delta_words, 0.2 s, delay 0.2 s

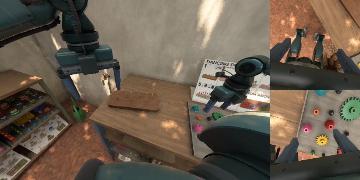R 376 329 277, -1 100 0, 98 1 19, 84. L -112 172 217, 0 100 0, 92 0 39, 110. Base. Camera 484, 0 62 78, 100 0 0

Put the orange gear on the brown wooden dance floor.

R right 83 down 23 near 33 cw 10 close 12
